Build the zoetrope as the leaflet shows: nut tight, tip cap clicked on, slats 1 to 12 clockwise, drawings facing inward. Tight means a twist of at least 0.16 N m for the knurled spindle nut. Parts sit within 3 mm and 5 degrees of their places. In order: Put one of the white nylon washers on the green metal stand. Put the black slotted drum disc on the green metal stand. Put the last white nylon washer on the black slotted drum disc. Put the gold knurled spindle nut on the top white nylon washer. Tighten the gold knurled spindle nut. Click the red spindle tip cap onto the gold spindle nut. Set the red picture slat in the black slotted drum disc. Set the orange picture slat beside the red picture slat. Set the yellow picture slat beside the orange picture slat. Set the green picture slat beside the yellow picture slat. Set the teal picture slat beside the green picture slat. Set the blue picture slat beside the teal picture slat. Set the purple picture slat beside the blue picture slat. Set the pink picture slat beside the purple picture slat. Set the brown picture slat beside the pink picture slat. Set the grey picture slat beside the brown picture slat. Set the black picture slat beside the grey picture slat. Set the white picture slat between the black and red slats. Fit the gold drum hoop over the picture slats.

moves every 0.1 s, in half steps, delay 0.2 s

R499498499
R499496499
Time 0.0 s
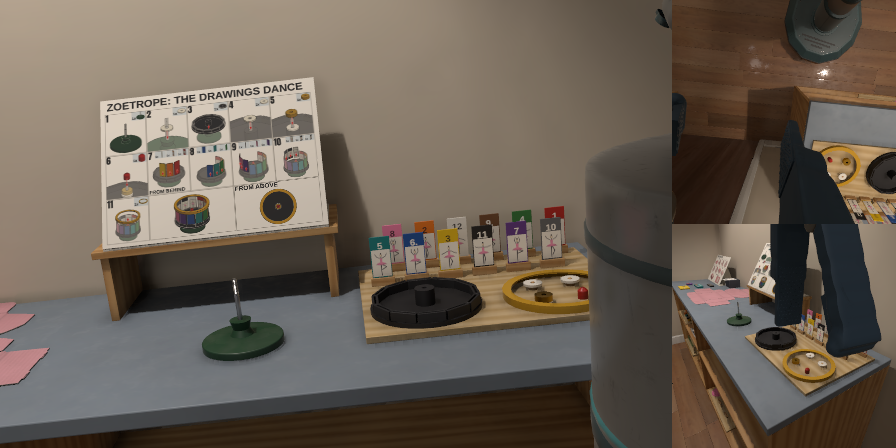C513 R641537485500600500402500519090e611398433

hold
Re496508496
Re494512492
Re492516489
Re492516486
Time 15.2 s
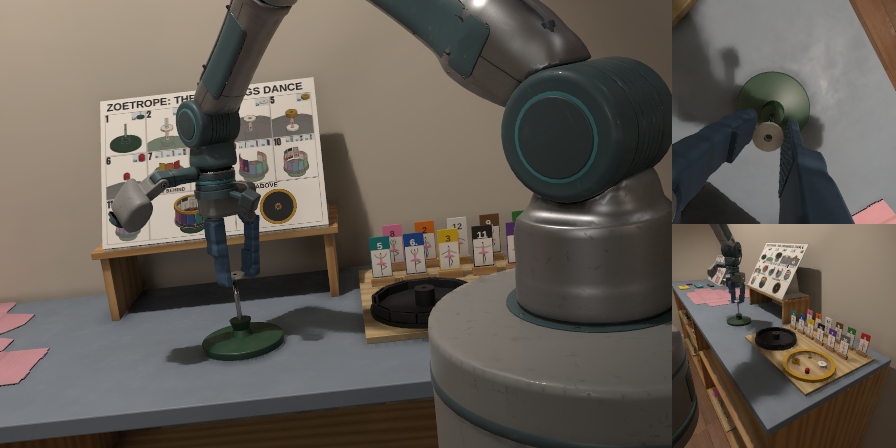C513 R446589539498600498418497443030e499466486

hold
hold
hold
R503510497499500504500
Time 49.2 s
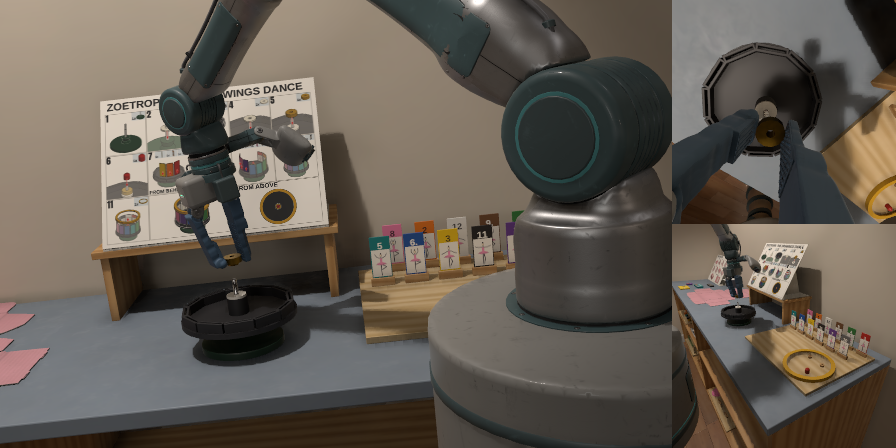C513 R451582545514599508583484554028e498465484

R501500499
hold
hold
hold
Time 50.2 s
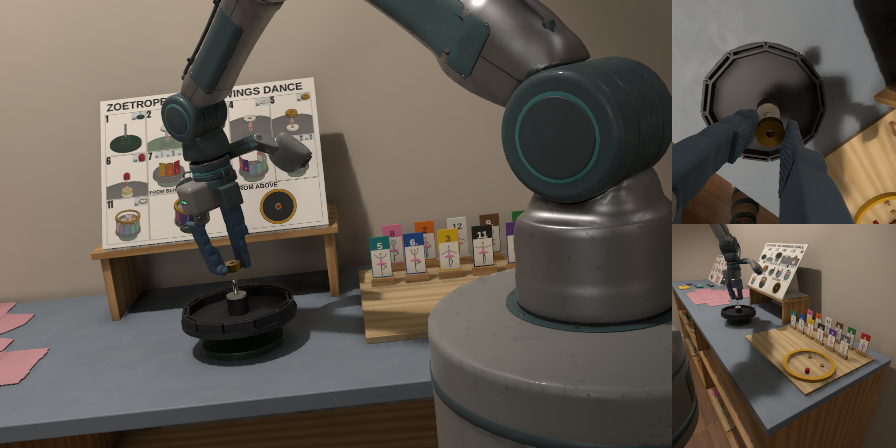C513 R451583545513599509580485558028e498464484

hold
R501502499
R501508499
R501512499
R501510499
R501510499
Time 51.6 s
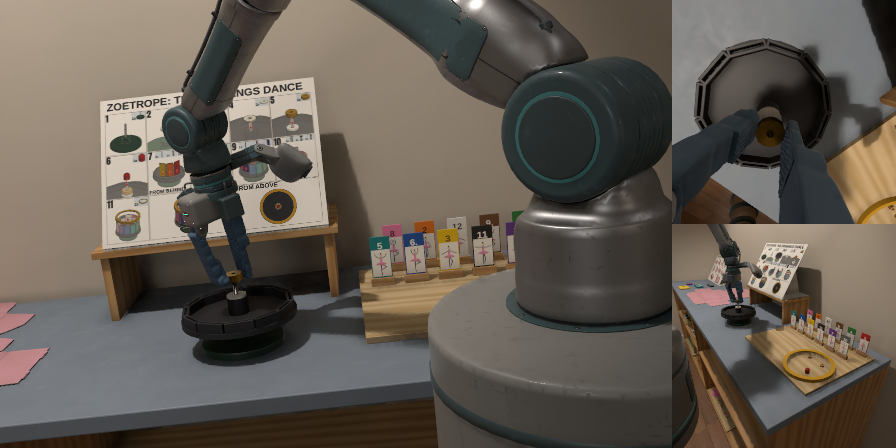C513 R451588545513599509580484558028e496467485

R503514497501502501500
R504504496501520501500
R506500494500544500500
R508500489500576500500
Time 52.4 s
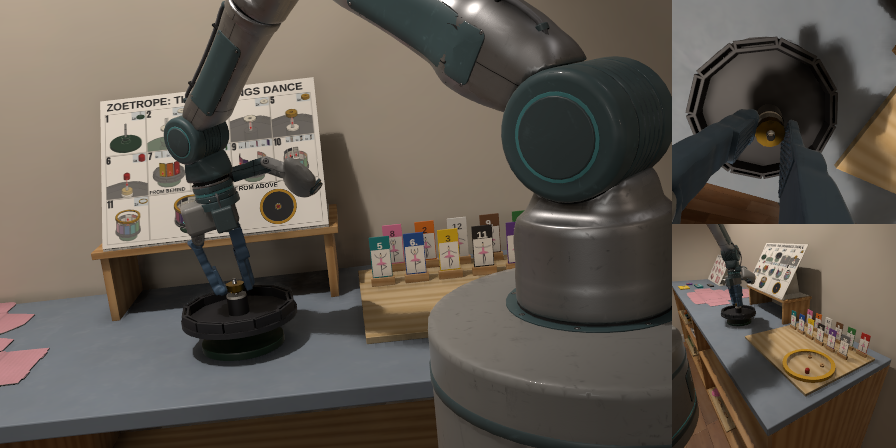C513 R452592542515599501599485503028e495471488

R496500484500620500500
R493500487500622500500
R492500489499622501500
R489500492499620501500
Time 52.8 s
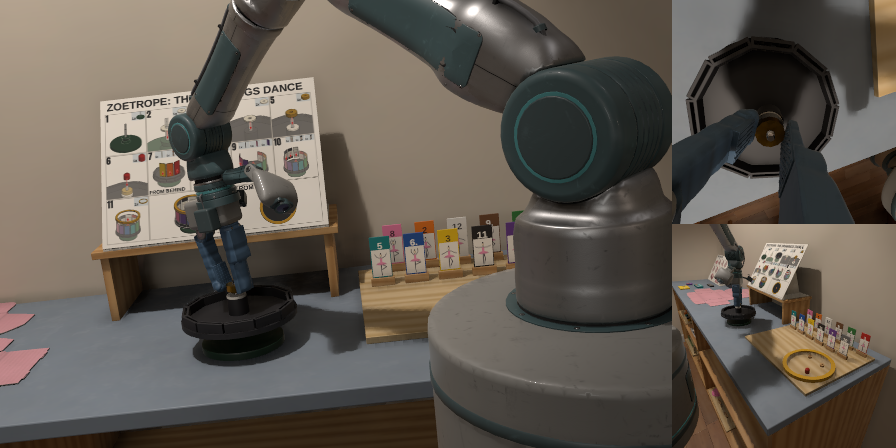C513 R450592539511599490567485428028e497473490

R489500494500620500500
R487500499500622500500
R489500503500622500500
R490500504500620500500
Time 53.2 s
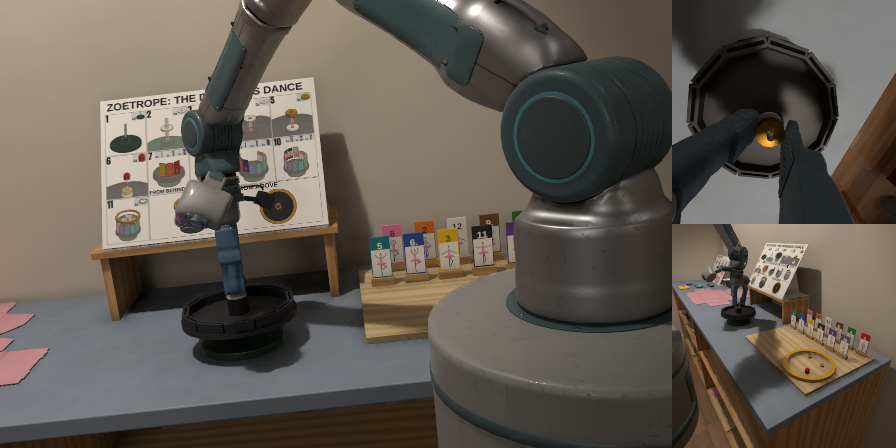C513 R447592538499599485489485402028e499471491

R492500508501620501500
R493500510501620501500
R497500511501620501500
R500500514501620501500
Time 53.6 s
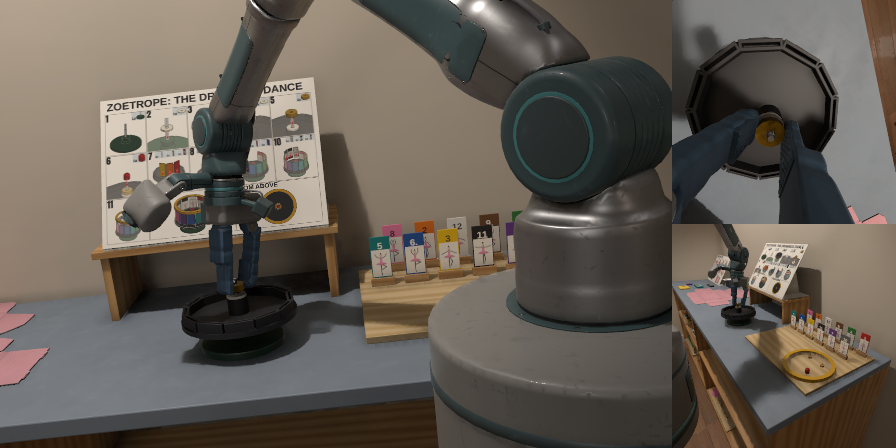C513 R444592540488599491419485444028e501468490

R503500514501620501500
R507500513501618501500
R510500513501616501500
R513500510500616500500
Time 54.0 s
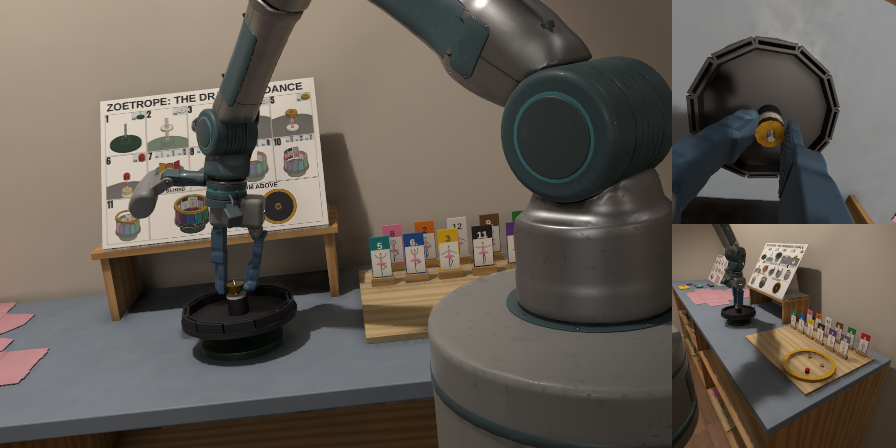C513 R444592543485599504404485524028e501465487

R514500508500614500500
R514500506503608500500
R516500504503598500500
R513500501501574499500
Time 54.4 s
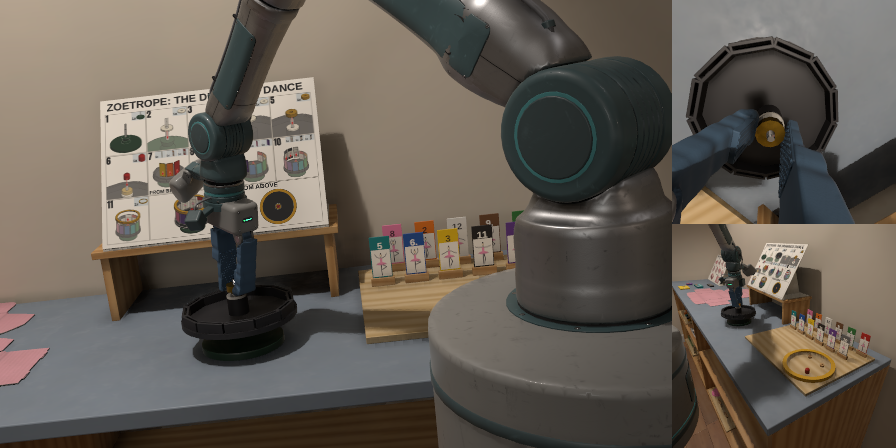C513 R446592546492599513452485586028e499465486

R510500499501550499500
R507498499501526499500
hold
hold
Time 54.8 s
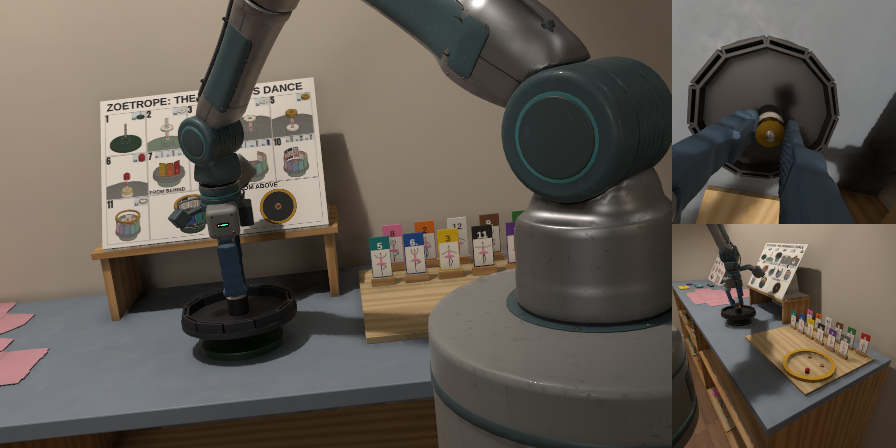C513 R447592546500599516496484599028e498466485

R503500497500500500514
R503498497500500500509
hold
hold
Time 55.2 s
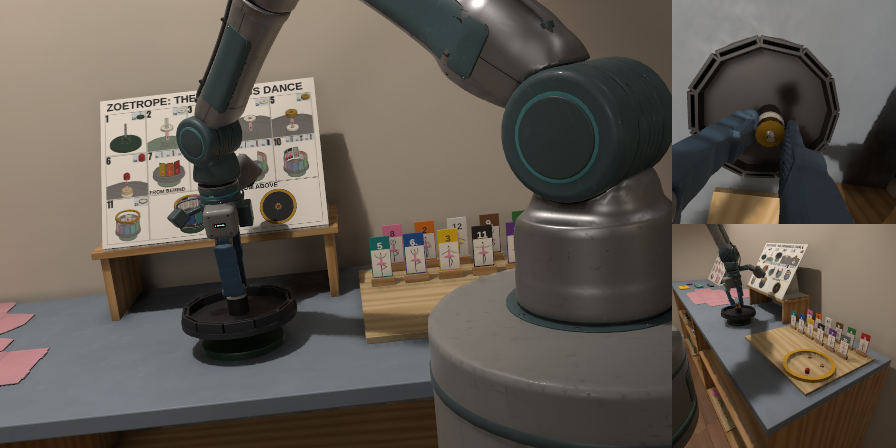C513 R448592546500599515498485599028e498466485

hold
R500498500501484501500
R497498503500464500500
R490496501500434500500
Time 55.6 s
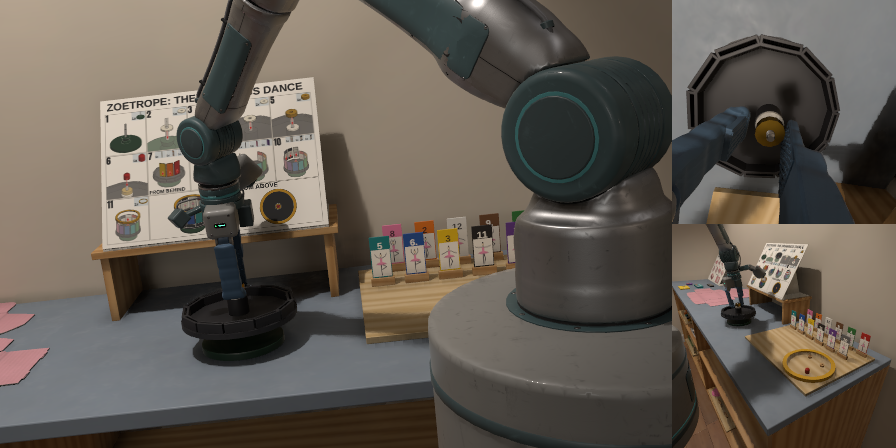C513 R448592546500599516497484599037e498466485

R486496497500406500500
R486496489499390501500
R489496486499386501500
R490496484499386501500
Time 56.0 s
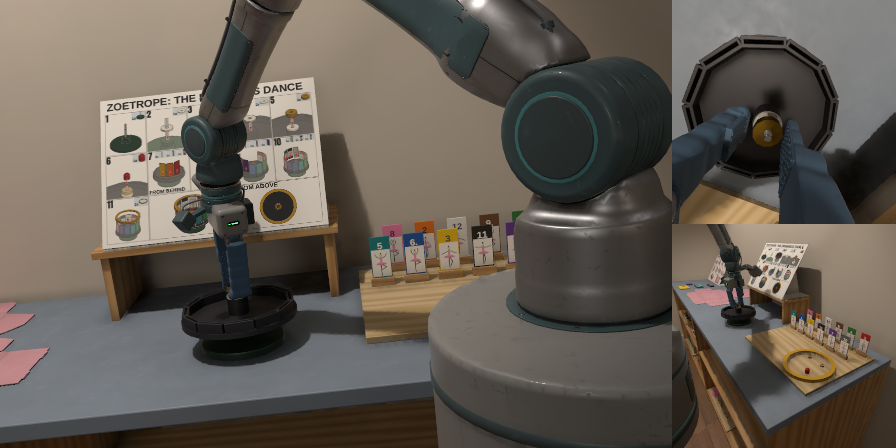C513 R445592546493599513447485584037e499465486

R493496482499384501500
R497496480499384501500
R501496479499384501500
R504498479499384501500
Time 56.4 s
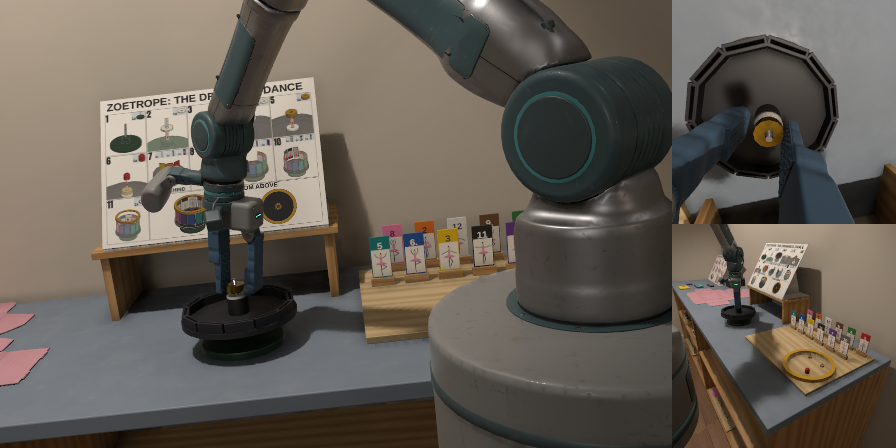C513 R443592543486599503403485518037e501466488

R508498480499384501500
R513498482497384500500
R516496484497386500500
R517496489497386500500
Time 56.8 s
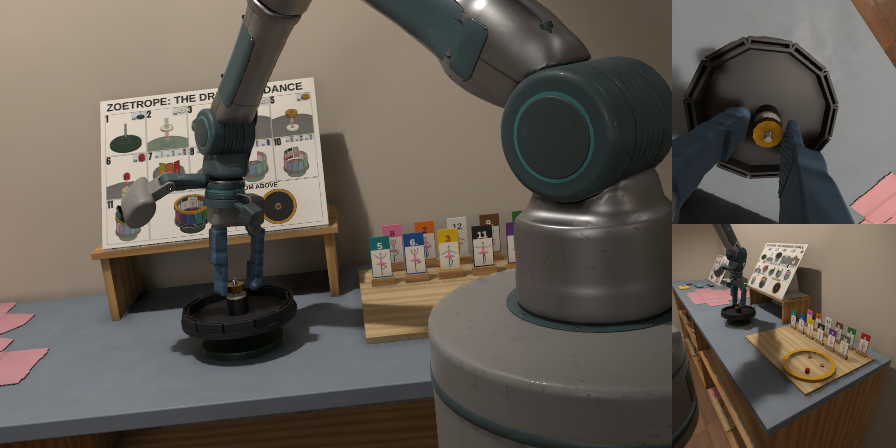C513 R444592539488599492421485440037e500468490

R520498492499386499500
R521498496499384499500
R521496499499384499500
R520496503499386499500
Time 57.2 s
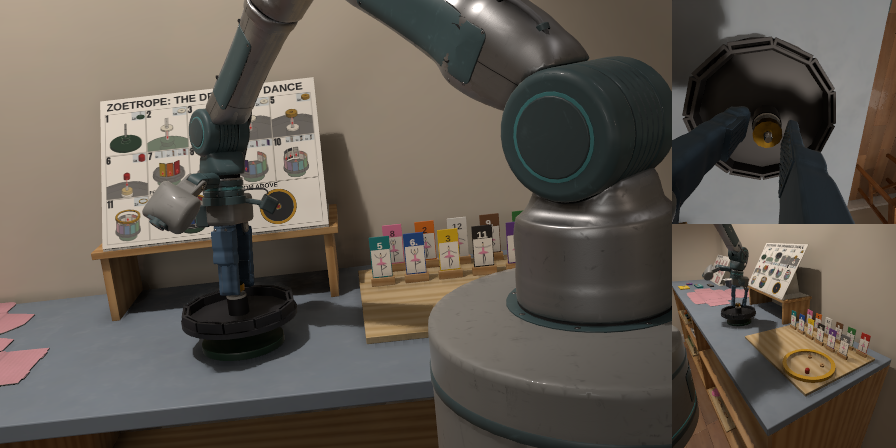C513 R448592538498599485490485402037e499471491

R518498507500386500500
R516498510500386500500
R516498513500386500500
R510498513500394497500
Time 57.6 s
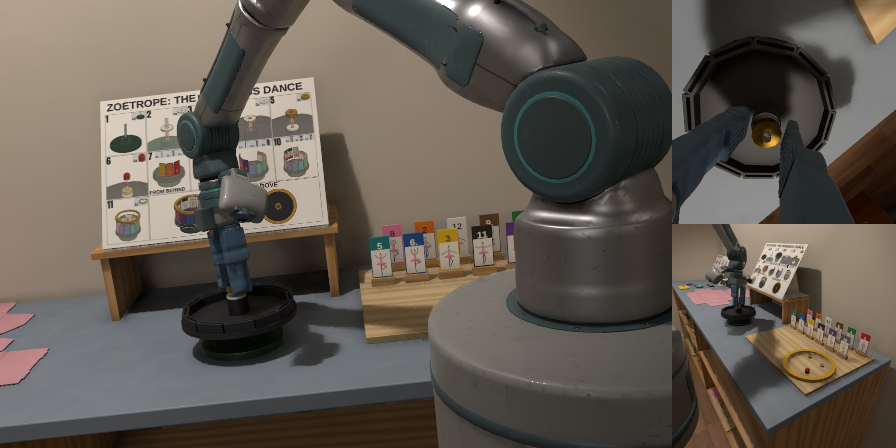C513 R451592539510599488566485426037e497472490

R507498513501406499500
R500496508501432499500
R500496506501456499500
R497496503500478500500
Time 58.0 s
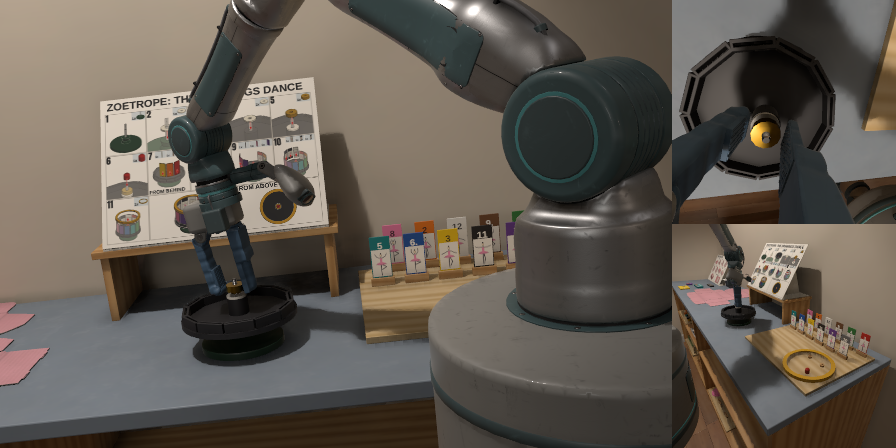C513 R453592542515599498598484488037e496472488

R500498500500492500486
R501496499
hold
hold
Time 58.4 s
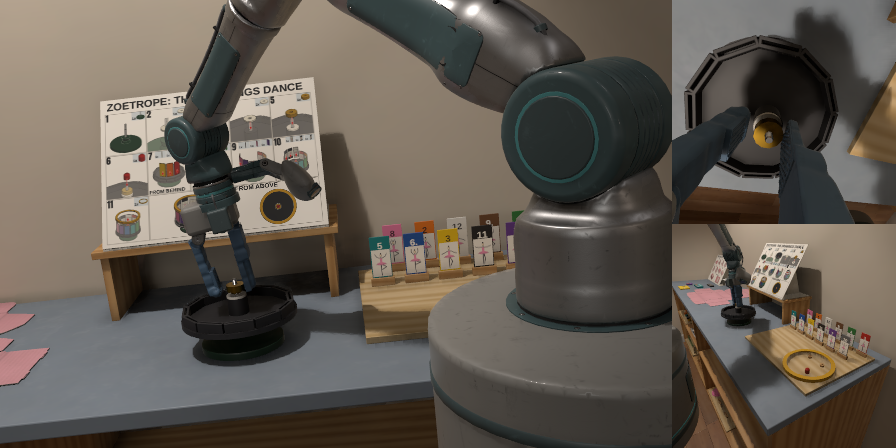C513 R452592543516599500599484503037e495472488

hold
hold
R503496497500502500494
R504496496500516500500
R504496493501536501500
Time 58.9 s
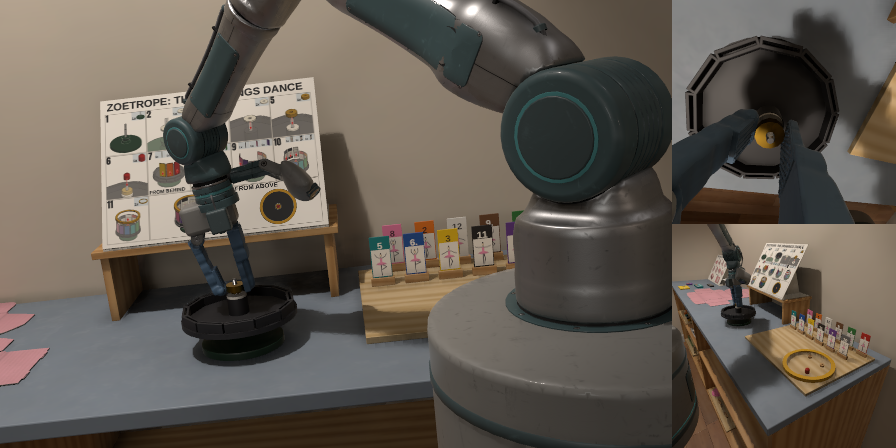C513 R452592543516599500599484502028e495472488

R503496489501566501500
R501496484500594500500
R499496484499612499500
R496496484500616500500
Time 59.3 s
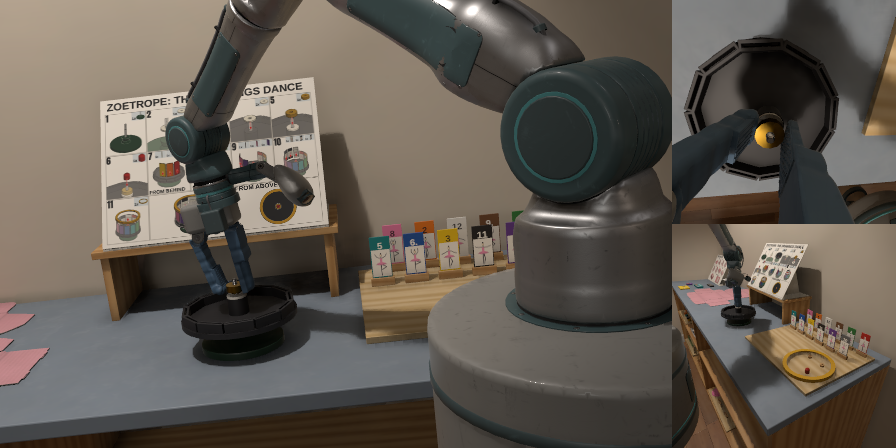C513 R451592541514599494591485461028e496472489

R493496487500616500500
R490498490500616500500
R487498493500618500500
R487498496500618500500
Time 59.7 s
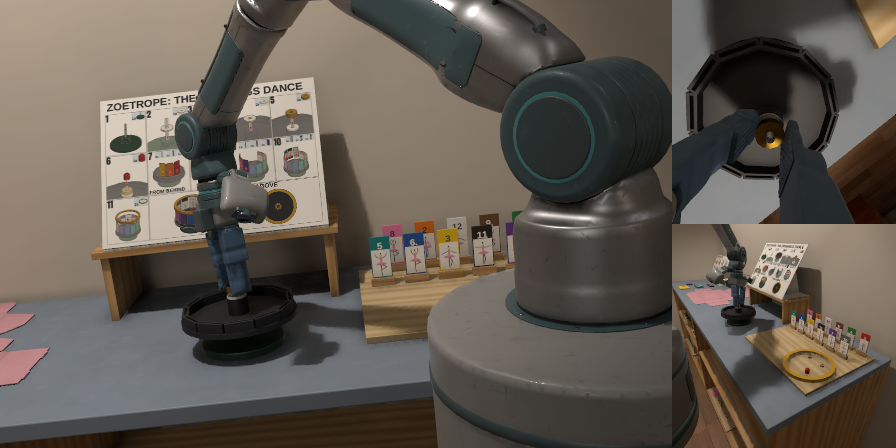C513 R449592539506599486533485407028e497473491

R486498500501618501500
R487498504501616501500
R490498507501616501500
R490498510501618501500
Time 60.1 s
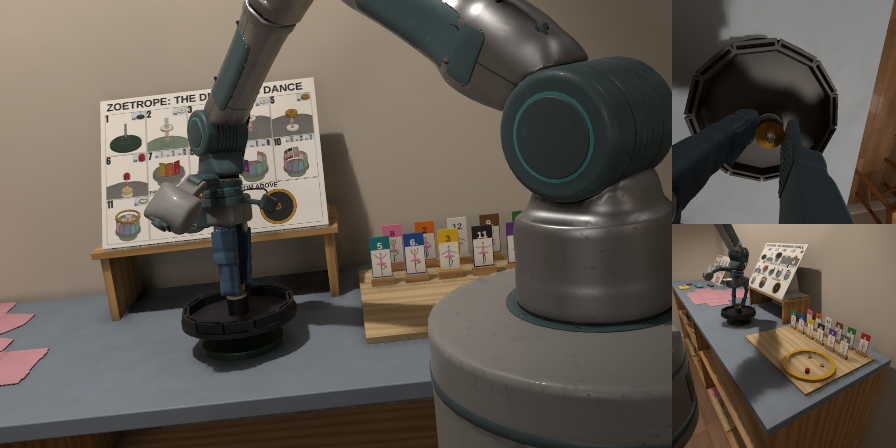C513 R446592539493599487454485413028e500470491

R493498513501618501500
R497498514501616501500
R500496514501616501500
R503496517501616501500
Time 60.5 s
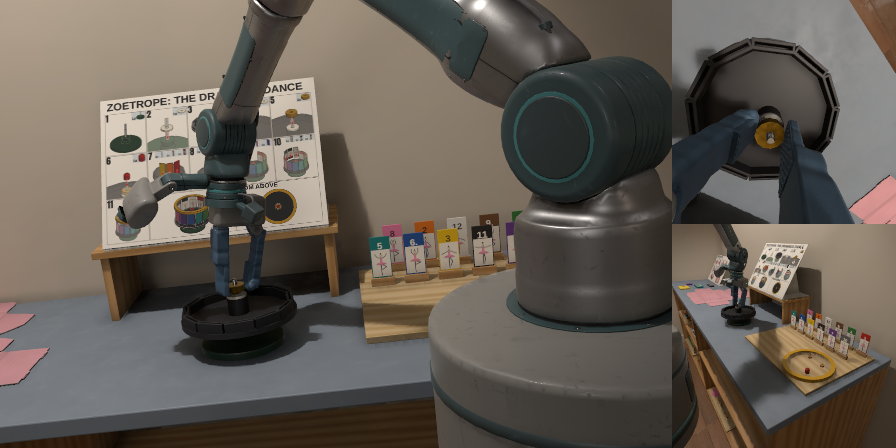C513 R444592541485599496404485475028e501467489

R507496516503614500500
R510496516503612500500
R513496513503612500500
R516496510503610500500
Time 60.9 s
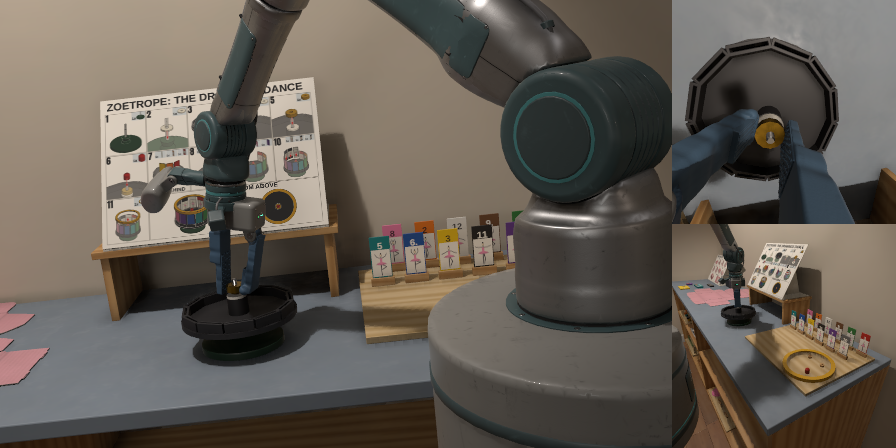C513 R444592544487599508416485553028e500465487

R517496508503604500500
R517496506501594499500
R516496501501574499500
R511496500501550499500
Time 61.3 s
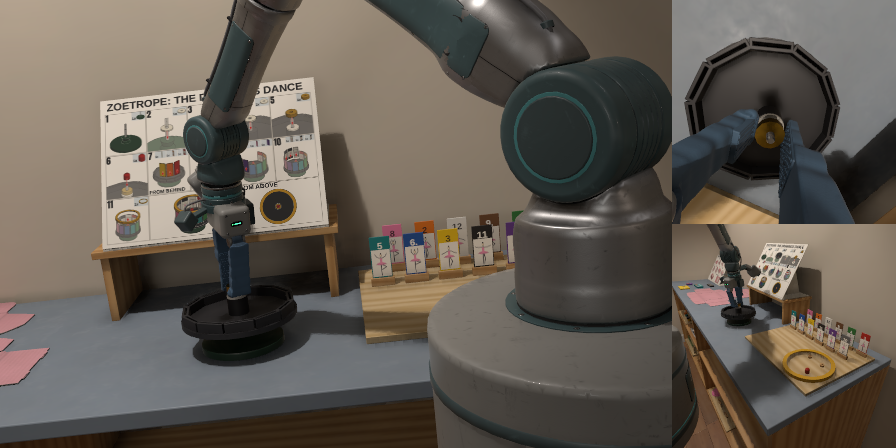C513 R446592546496599515474485595028e499465485

R508496500500528500500
hold
hold
R504496499501500499514
